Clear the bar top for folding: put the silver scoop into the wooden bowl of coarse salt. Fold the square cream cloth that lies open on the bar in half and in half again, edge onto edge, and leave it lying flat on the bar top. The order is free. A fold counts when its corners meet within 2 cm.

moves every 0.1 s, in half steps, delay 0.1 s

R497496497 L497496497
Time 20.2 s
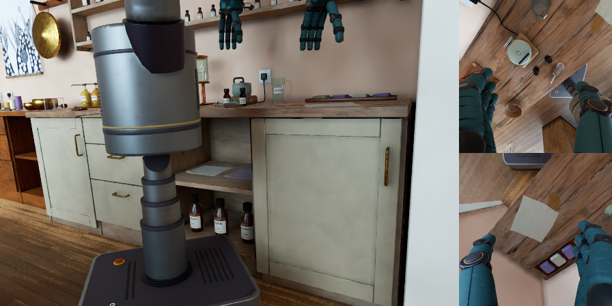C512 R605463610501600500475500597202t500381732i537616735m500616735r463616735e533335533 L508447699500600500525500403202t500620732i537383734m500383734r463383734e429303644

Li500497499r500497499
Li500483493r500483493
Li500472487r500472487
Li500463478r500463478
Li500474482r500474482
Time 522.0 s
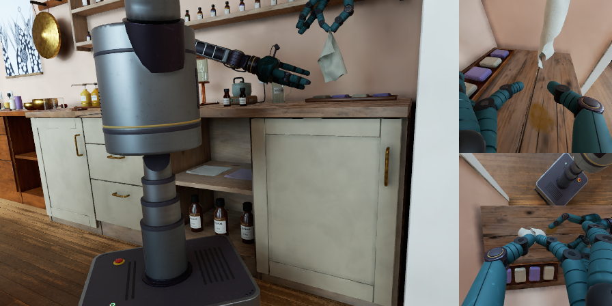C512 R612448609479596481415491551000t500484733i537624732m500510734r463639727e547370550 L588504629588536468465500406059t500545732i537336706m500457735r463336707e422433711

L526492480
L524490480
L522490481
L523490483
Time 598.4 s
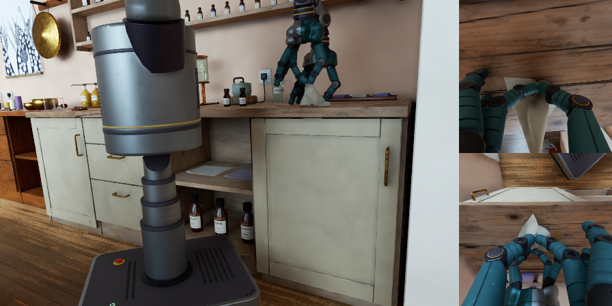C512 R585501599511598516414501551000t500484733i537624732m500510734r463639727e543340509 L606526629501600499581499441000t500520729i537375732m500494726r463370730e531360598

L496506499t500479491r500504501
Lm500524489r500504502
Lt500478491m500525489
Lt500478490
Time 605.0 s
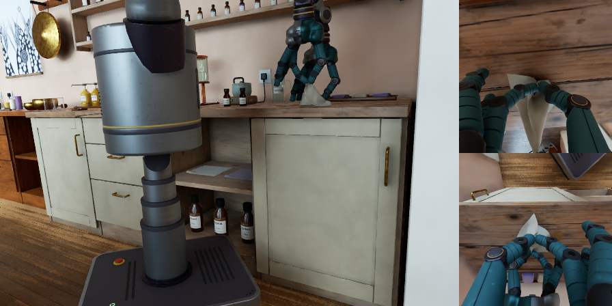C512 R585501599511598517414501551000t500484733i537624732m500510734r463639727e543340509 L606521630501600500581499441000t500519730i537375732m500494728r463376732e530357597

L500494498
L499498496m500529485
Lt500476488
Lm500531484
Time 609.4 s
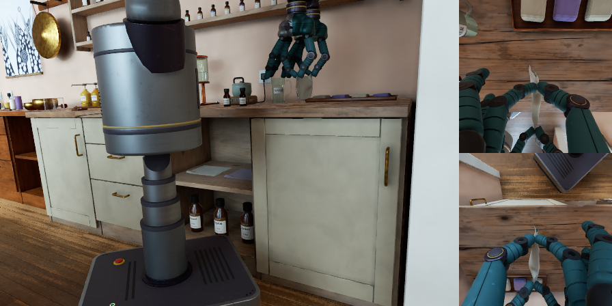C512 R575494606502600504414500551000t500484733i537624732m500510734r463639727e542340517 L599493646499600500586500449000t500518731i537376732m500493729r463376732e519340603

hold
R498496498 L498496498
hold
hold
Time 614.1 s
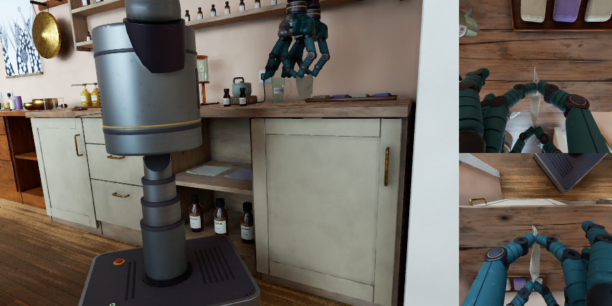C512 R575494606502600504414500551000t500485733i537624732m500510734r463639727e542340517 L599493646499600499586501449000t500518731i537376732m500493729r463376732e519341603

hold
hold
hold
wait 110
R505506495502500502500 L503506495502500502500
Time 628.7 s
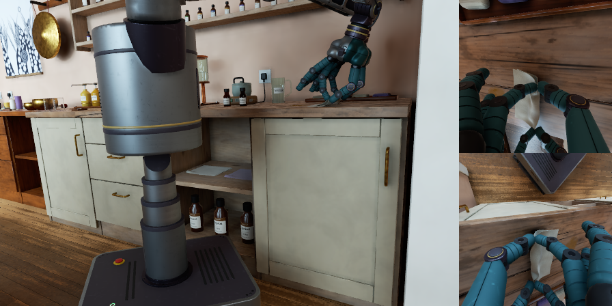C512 R605521585469593521421462548000t500485733i537624732m500511734r463639727e565386494 L629521625475596514582529450000t500518731i537376732m500493729r463376732e543407595

Rt500520490i500512494m500471485r500507495 Lt500483492i500488494m500519492r500488494
Rt500504496i500522488m500494495r500517487 Lt500496498i500478488m500499501r500478488
Rt500493499i500529482m500509500r500513490 Lt500505501i500471483m500487505r500471481
Rt500492499i500525483m500511500r500514489 Lt500505500i500478485m500485505r500479486
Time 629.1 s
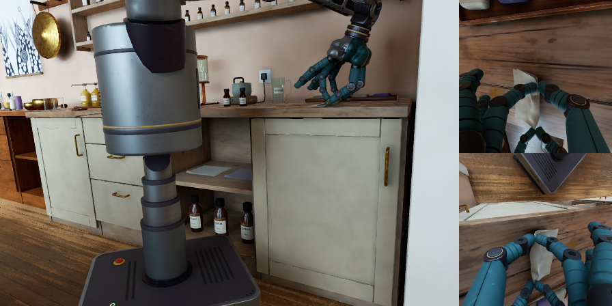C512 R605521585469593521421462548000t500484732i537641724m500512734r463650718e565386494 L629521625475596515582529450000t500519731i537360724m500491731r463359724e543408595

Rt500491501i500518486m500511502r500512490 Lt500506501i500483487m500487504r500484488
Rt500496501i500510492m500505501 Lt500503500i500489491m500495501r500490493
Rm500501500 Lr500493494
Rm500499500 Lm500501500
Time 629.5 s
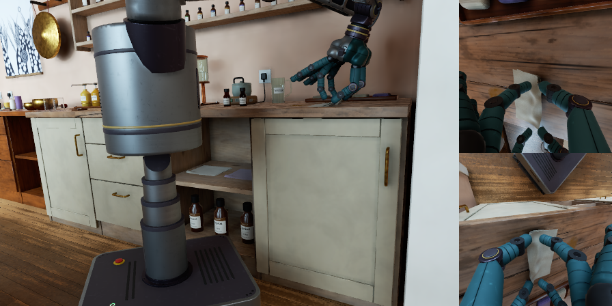C512 R605521585469593522421462548017t500476732i537664707m500522735r463664707e565386494 L629521625475596515582529450017t500524732i537337707m500478735r463337708e543408595

Lm500501500r500499499
Lr500496496
Lr500496496
Lr500494495
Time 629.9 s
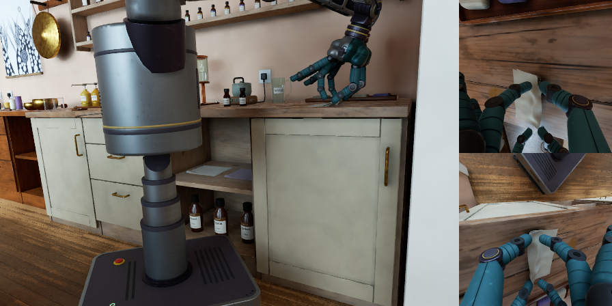C512 R605521585469593521421462548017t500476732i537665706m500521735r463664707e565386494 L629521625475596515582529450017t500524732i537336706m500479735r463340711e543408595

Lr500496496
Lr500494494
L494496499
Lr500496496
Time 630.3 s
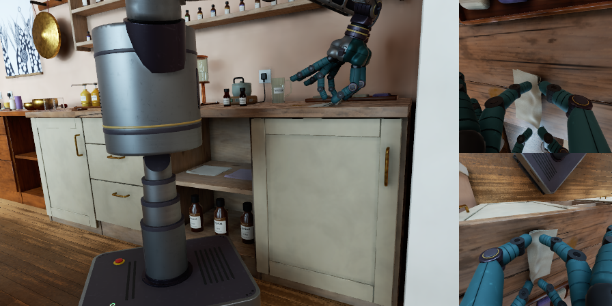C512 R605521585469593521421462548017t500476732i537665706m500521735r463664707e565386494 L629521625475596515582529450017t500524732i537336706m500479735r463341711e543408595

Lr500496496
Lr500496496
Lr500496496
Lt500501500m500499500r500496496
R500496500497500497500t500499500m500501500 L498496498500500498500r500496496
R505496495497500495500t500500499m500501500 L503498495497500495500r500496496
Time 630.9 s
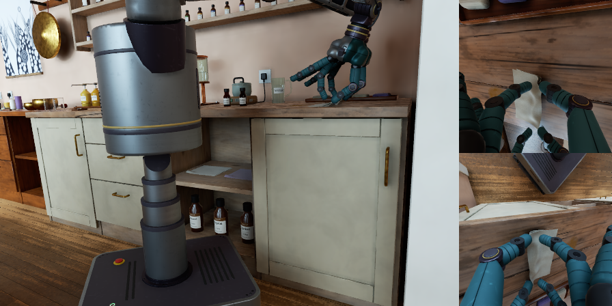C512 R606521585470593521421463548017t500476732i537665706m500521735r463664707e565385495 L629521625475596514582529450018t500524732i537336706m500478735r463345715e543408595

R508494492494500493500t500497500m500503500 L505498493494500491500t500503500m500498500r500496497
R510496490494500491500t500499500m500501500 L506496490494500491500t500501500m500499500r500495496
R509496494494500491500t500496500m500504500 L508494490494500491500t500504500m500496500r500493494
R509496494494500491500m500503500 L506496490494500491500m500497500r500494494
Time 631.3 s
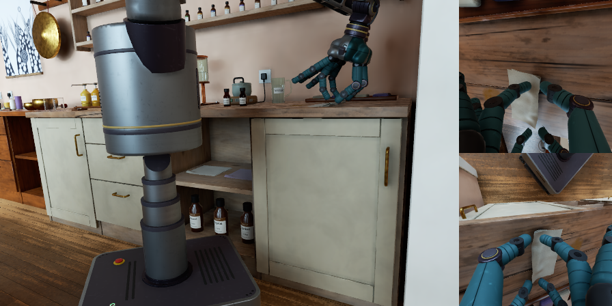C512 R608521583474595518419469550020t500475732i537665706m500523735r463664707e564383495 L631521623480597511583523449021t500526732i537336706m500477735r463343713e543404594

R507496494 L503498493496500493500r500494494
Lt500501500r500494494
L498494500500500498500r500493494
R498496500
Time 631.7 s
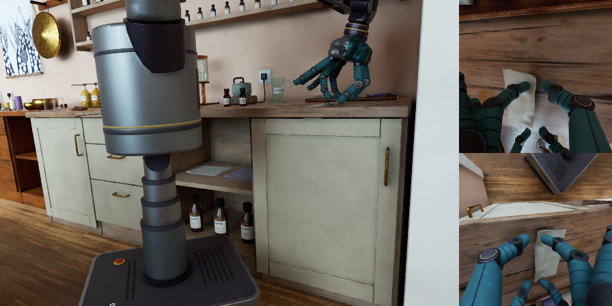C512 R610521582477596516418472550026t500472732i537664706m500526735r463664707e563381496 L633521622484598509584518448026t500529732i537336706m500474735r463342712e542399593

Lr500494494
hold
Lr500496497
L496496501r500496496
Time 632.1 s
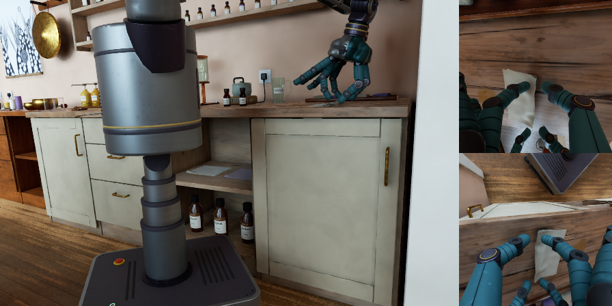C512 R610521582477596516418472550026t500472732i537665706m500526735r463664707e563381496 L633521622484598508584518448026t500529732i537336706m500474735r463341712e542399593

Lr500494495
L496498501r500498498
hold
hold
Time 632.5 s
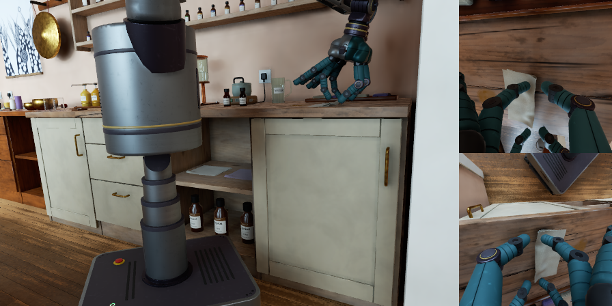C512 R610521582477596516418472550026t500472732i537664706m500526735r463664707e563381496 L633522622484598508584518448026t500529732i537336706m500474735r463336707e542399594

R497498505492500490500 L498498502495500495500
R496502509485500481500 L499498504492500490500
R493500516483498477500 L497498505491500486500
R496502511485498479500 L498498498491500486500
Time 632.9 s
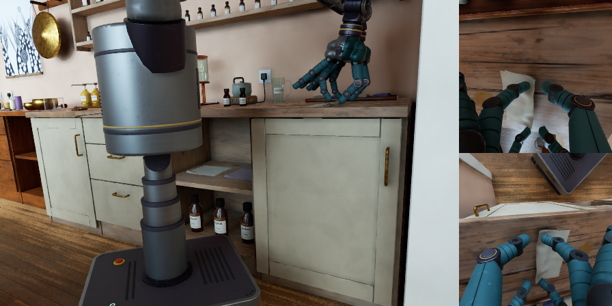C512 R610522583488599508416485552026t500472732i537664707m500526735r463664706e561374503 L634522622490599504585511448026t500529732i537336706m500474735r463336707e541392594

R501502504488500482500 L501498494493500489500
R503504497491500488500 L505498495496498493500
R505500497494498493500 L507500492
R505498495 L505500493500500498500
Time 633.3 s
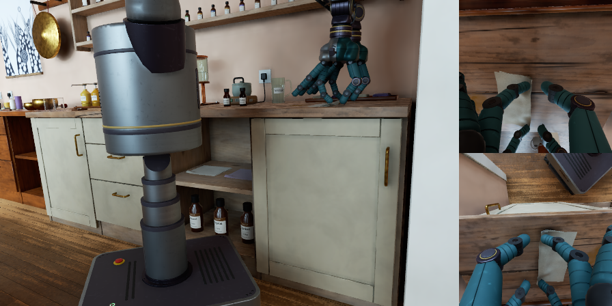C512 R611523583497600502415497552026t500472732i537664707m500526735r463664706e559369510 L635523621495600500585504448026t500529732i537336706m500474735r463336707e540388595

hold
hold
hold
hold
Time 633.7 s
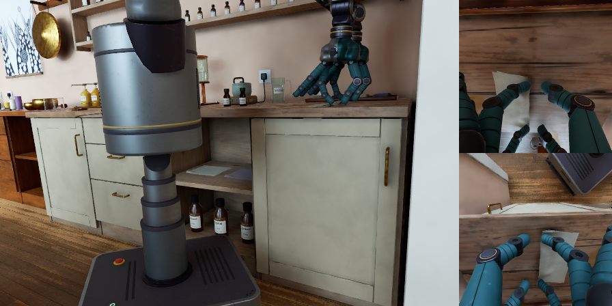C512 R612523583497600501415497552026t500472732i537664706m500526735r463664706e559369510 L636523620496600500585504448026t500529732i537336706m500474735r463336707e540388595

L498496500
hold
hold
R498496498
hold
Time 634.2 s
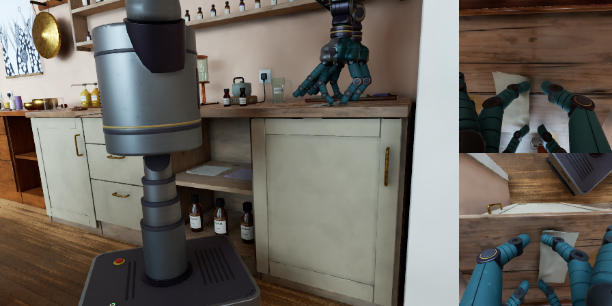C512 R612523583497600501415497552026t500472732i537664706m500526735r463664706e559369510 L636523620496600500585504448026t500529732i537336706m500474735r463336707e540388595

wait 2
R498500500 L496498501
R498502500 L496500501
R500502498 L498502498
R503498497 L501500496
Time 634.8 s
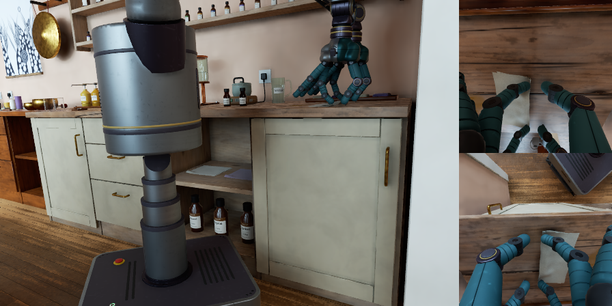C512 R612524583497600501415497552026t500472732i537664706m500526735r463664706e559370510 L636524621496600500585504448026t500529732i537336706m500474735r463336707e541388595

R505496495 L503496495
R503496495 L503496495
hold
R500496500
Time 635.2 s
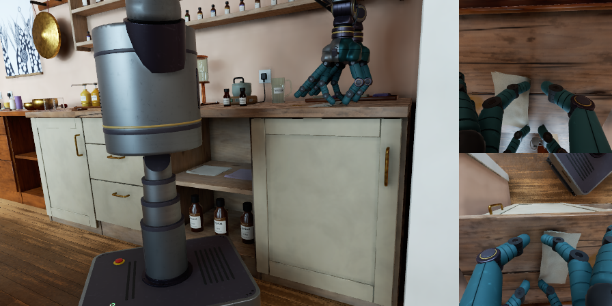C512 R613524582497600501415497552026t500472732i537664706m500526735r463664706e560370509 L637524620496600500585504448026t500529732i537336706m500474735r463336707e541390595

hold
hold
hold
hold
L500494498
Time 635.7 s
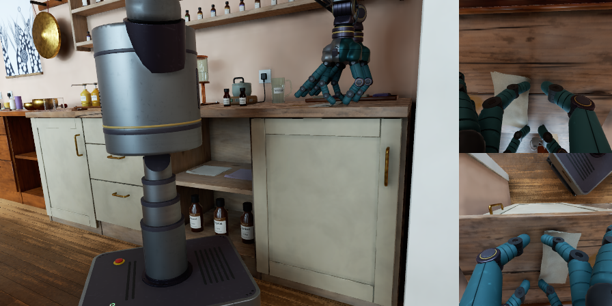C512 R613524582497600501415497552026t500472732i537664706m500526735r463664706e560370509 L637524619496600500585504448026t500529732i537336706m500474735r463336707e541390595

hold
hold
hold
hold
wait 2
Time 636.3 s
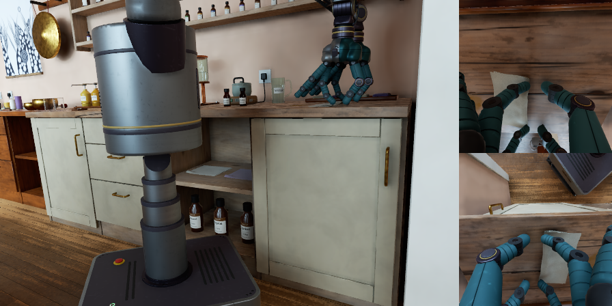C512 R613524582497600501415497552026t500472732i537664706m500526735r463664706e560370509 L637524619496600500585504448026t500529732i537336706m500474735r463336707e541390595

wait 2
R498488500 L498498500
R496480501500500502500 L500498498
R493478506 L500496498
R488484511 L500496498
R483494514 L500496498
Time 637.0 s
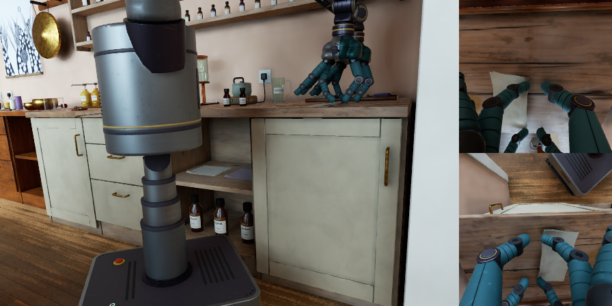C512 R613521583496600502415496552026t500472732i537664706m500526735r463664706e559369509 L638524619496600500585504448026t500529732i537336706m500474735r463336707e541391595

R483504514 L500496498
R490512508 L500496498
R495514503 L500498498
R500510500
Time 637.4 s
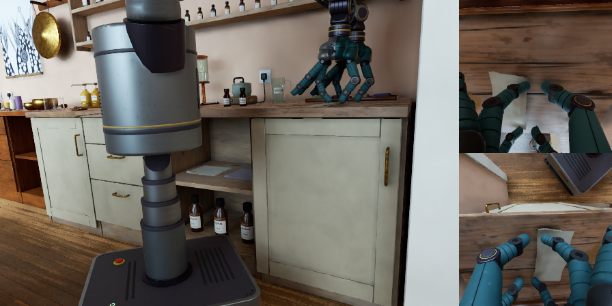C512 R610522585496600501415496552026t500472732i537664706m500526735r463664706e559369511 L638524619496600500585504448026t500529732i537336706m500474735r463336707e541392595

R502504498
R500500498
hold
hold
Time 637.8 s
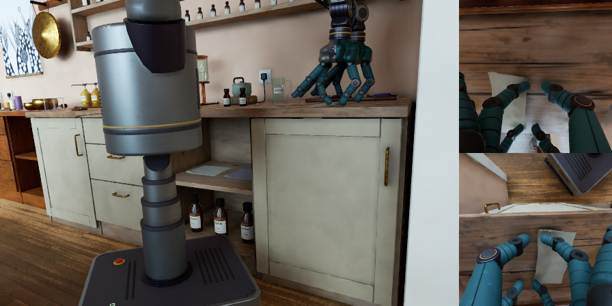C512 R611524585496600501415496552026t500472732i537664706m500526735r463664706e560370511 L638524619496600500585504448026t500529732i537336706m500474735r463336707e541392595

hold
R502496498
R503498497500500498500
R505498495
R505496495
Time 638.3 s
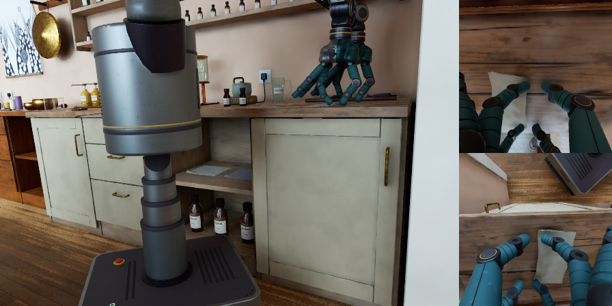C512 R611524585497600501415496552026t500472732i537664707m500526735r463664706e560370511 L638524619496600500585504448026t500529732i537336706m500474735r463336707e541392595

R505496495
R505498495
hold
hold
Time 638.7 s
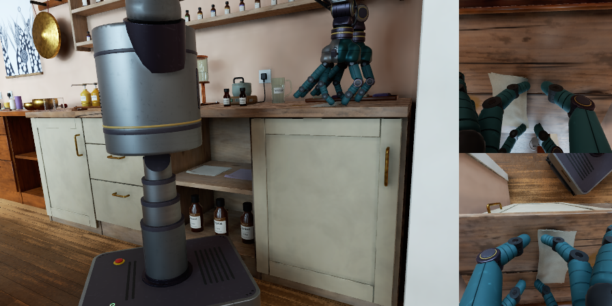C512 R613524583497600501415497552026t500472732i537664707m500526735r463664706e560371510 L638524619496600500585504448026t500529732i537336706m500474735r463336707e541392595

hold
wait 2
R496496501
hold
hold
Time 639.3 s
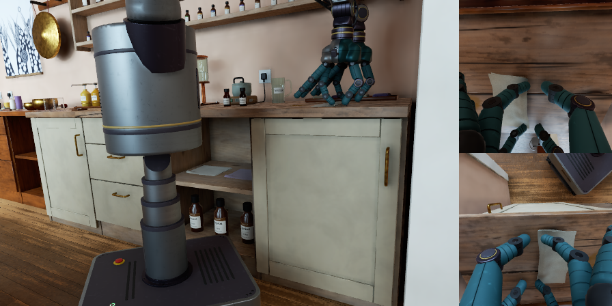C512 R613524583497600501415497552026t500472732i537664706m500526735r463664706e560371510 L638524619496600500585504448026t500529732i537336706m500474735r463336707e541392595

hold
R498480500 L496470499
R498464500 L494442501t500503500m500497500
R498452500500502500500 L488418509t500508500m500492500
R496454501500506500500t500497500m500503500 L476414520t500513500m500487500
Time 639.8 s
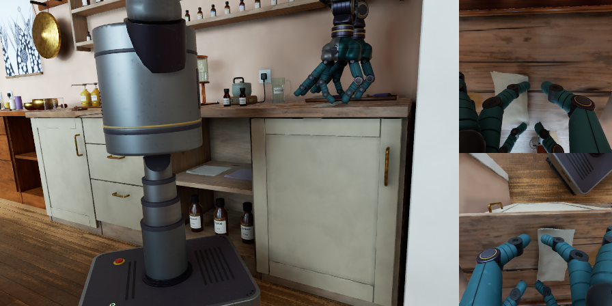C512 R613521584497600501415497552026t500472732i537664706m500526735r463664706e559369510 L638519619496600500585503448027t500529732i537336706m500474735r463336707e540387594

R497460507500512500500t500491500m500508500 L463416535t500517500m500484500
R498468509498518500500t500491500m500508500 L449420546t500518500m500482500
R498472511498524500500m500506500 L440424552t500515500m500485500
R499476513498526500500 L438424553
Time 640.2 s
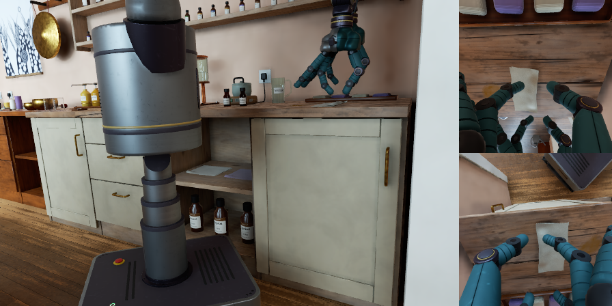C512 R613512585497600502421497561040t500464732i537664706m500533735r463664706e556362510 L629500626498600500585502448067t500549732i537336706m500453735r463336707e533363596

R499480513498526500500 L432428552
R499482513498528500500 L427434549
R499486513498528498500 L418444547
R497486513500526498500 L414450546e465448510
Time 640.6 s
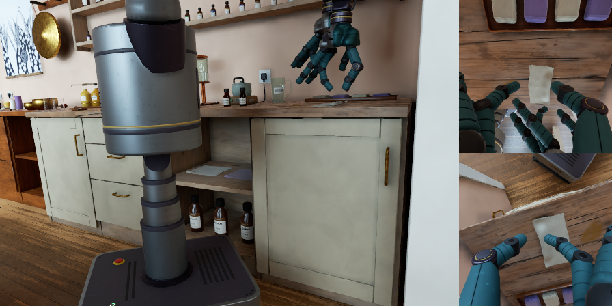C512 R613509588497600501436497577044t500463732i537664706m500535735r463664706e555360514 L615486637498600500585501447080t500555732i537336706m500447735r463336707e522344599

R497490515500526498500 L407458543
R499490515500528500500e502510518 L404462538501498504500
R497492515498528500500e502514520 L402468538
R499494515498526498500 L402472536
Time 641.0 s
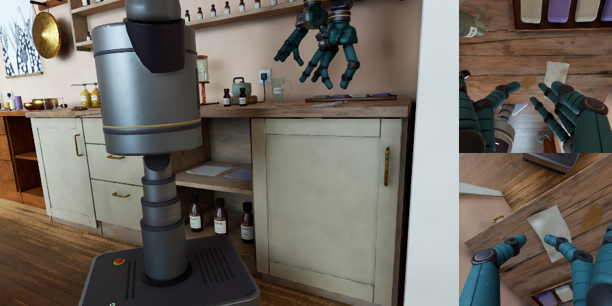C512 R613507591498600501452498588044t500463732i537664706m500535735r463664706e554359517 L597479644499600500585501448080t500555732i537336706m500447735r463336707e513332601

R499496515500526498500 L402474536501498504500
R498496517500526500500 L401472534
R496496517500526500500 L399472535
R498498517500526498500 L401474534501500504500
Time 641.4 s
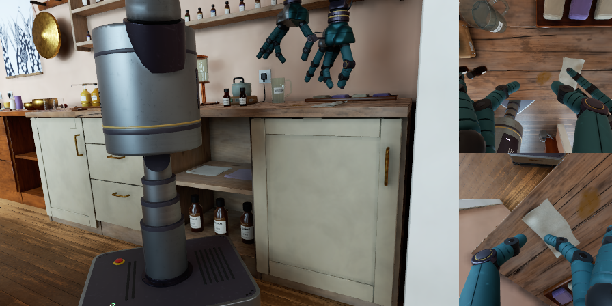C512 R613507595498600501474499597044t500463732i537664706m500535735r463664706e553360522 L574473653500600500586500449080t500555732i537336706m500447735r463336707e495316607

R500496516500528498500 L401474534
R500496516500528498500 L402472536
R497498515500526498500 L401472534501498504500
R496500517500526500500 L401474534
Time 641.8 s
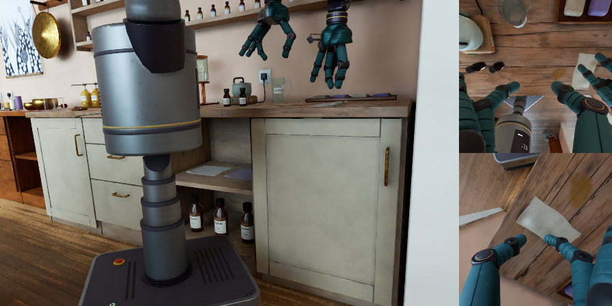C512 R613507599499600500496500600044t500463732i537664706m500535735r463664706e552360528 L553468660501600500586499448080t500555732i537336706m500447735r463336707e479307612

R499500515500526500500 L407474533
R500500516500526498500 L416476529501500504500
R498500517500526498500 L437482522
R500498516500528498500 L456486514501498504500
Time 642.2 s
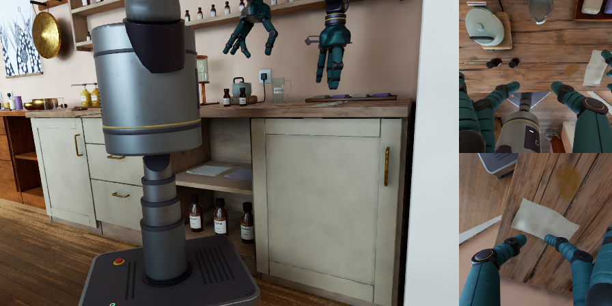C512 R613508603499600500517500599044t500463732i537664706m500535735r463664706e550361533 L534464666502600499586498449080t500555732i537336706m500447735r463336707e464301617

R500498516502528498500 L479490507
R499500515502526498500
R499500515500526500500 L498496498
R498498517500526500500
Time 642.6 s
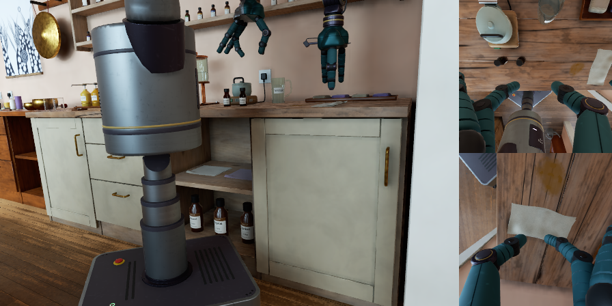C512 R613508606500600500535500594044t500463732i537664706m500535735r463664706e549361536 L530463668501600499586499449080t500555732i537336706m500447735r463336707e462301618

R497498515500522498500
R496498511500518498500
R498498509502514500500
R500498502502510500500
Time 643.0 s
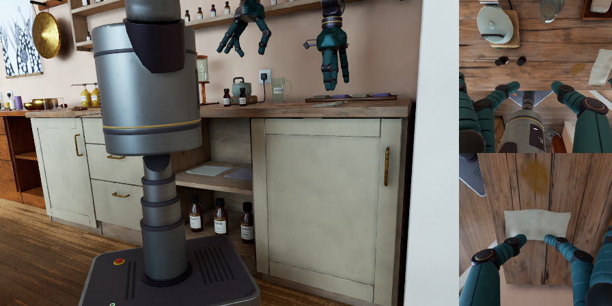C512 R613509611500600500553500585044t500463732i537664706m500535735r463664706e548362541 L530463668500600500586500449080t500555732i537336706m500447735r463336707e463301617

R500498498
hold
L498496498
hold
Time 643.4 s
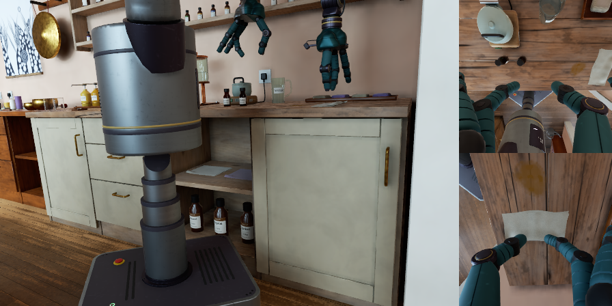C512 R613509611500600500555500583044t500463732i537664706m500535735r463664706e548362541 L530463668500600500586500449080t500555732i537336706m500447735r463336707e463301617

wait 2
R499496496
L499494494
R499494496
R499496496
R499496496
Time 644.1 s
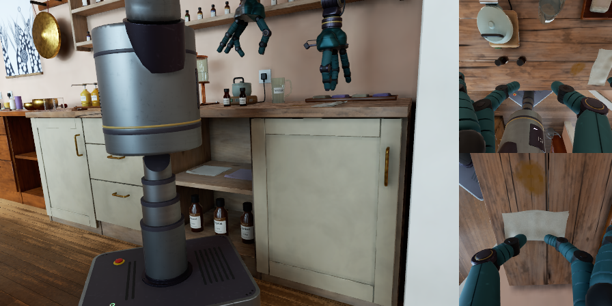C512 R613509611500600500555500583044t500463732i537664706m500535735r463664706e548362541 L530463668500600500586500449080t500555732i537336706m500447735r463336707e463301617

hold
R498506498500502500500
R496526499
R496540499498504500500
